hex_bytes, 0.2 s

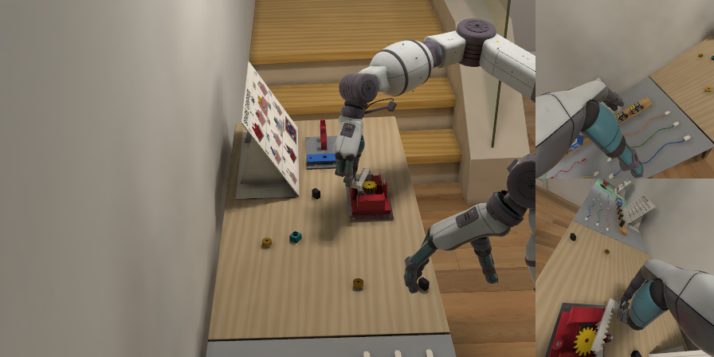R 152 1129 1718, -2 100 1, -45 0 -89, 4, tips 22 40 153, 25 72 155, 9 56 79. L 278 907 1031, 0 100 0, 100 0 -2, 119, tips 21 14 152, 30 -130 154, 6 -130 154. Base. Camera 1257, -4 54 84, 100 7 0

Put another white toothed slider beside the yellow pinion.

98975F87F80B817543FFF800800800800800800800800800800800800800800800000800800800800800800800800800800800800
